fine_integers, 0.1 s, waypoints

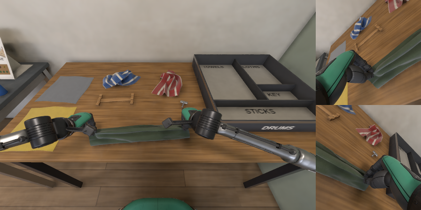R 415 -114 71, 4 0 -100, 100 0 4, 0, tips 14 39 126, 19 51 126, 4 49 126, -13 47 122, -27 49 109. L 394 272 68, 4 0 -100, -100 0 -4, 0, tips 15 -40 125, 21 -51 126, 4 -48 126, -12 -47 122, -27 -49 109. Base. Head 0 43. Camera 120 0 535, 67 0 -74, 0 -100 0
41531,-11352,7123,21981,22002,496,0,1431,3871,12555,1942,5058,12559,394,4879,12587,-1262,4739,12194,-2697,4905,10896,39353,27193,6813,-21952,22025,-429,0,1492,-3969,12542,2141,-5134,12597,418,-4840,12606,-1225,-4654,12198,-2733,-4862,10883,0,0,0,-10,7492

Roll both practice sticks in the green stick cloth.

38751,-11457,7134,22273,22293,-141,0,1706,6175,11692,1936,3858,12100,469,4287,12322,-1261,4824,12191,-2749,4942,10894,37072,27242,6763,-22392,22470,545,83,1707,-6038,11759,1985,-3890,12115,468,-4368,12322,-1224,-4730,12196,-2727,-4947,10968,-1,-56,-1,36,7495
